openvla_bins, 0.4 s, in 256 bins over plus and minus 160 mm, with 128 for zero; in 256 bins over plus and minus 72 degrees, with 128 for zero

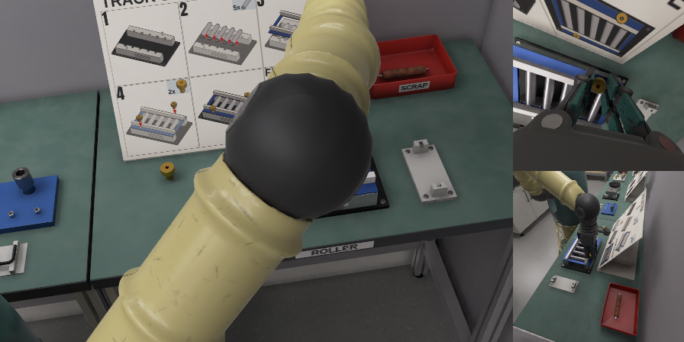R 129 -89 1097, 6 65 75, 98 -18 8, 22. Camera 1700, -7 -66 -74

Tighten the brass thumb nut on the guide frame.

128 128 128 129 132 133 0
